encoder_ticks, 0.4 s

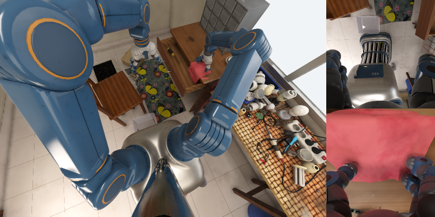R joints 49 53 23 69 -50 54 -5, 489 -530 159, 1 -10 -99, 100 -6 2, 71, tips 0 -47 116, 18 47 117, -15 46 118. L joints -47 42 -15 87 -7 64 128, 438 -88 387, 0 0 -100, 0 -100 0, 115, tips 0 72 116, 15 -71 117, -15 -71 117. Torso joints 119. Camera 32 -19 812, 34 -13 -93, -36 -93 0
2601,2656,2311,2831,1477,2658,1992,71,0,-47,116,18,47,117,-15,46,118,1517,2524,1877,3038,1966,2775,3507,115,0,72,116,15,-71,117,-15,-71,117,119

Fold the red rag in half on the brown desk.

2623,2690,2318,2740,1494,2684,1917,72,0,-48,116,15,47,118,-15,47,118,1517,2526,1877,3035,1966,2776,3507,115,0,72,116,15,-71,117,-15,-71,117,119
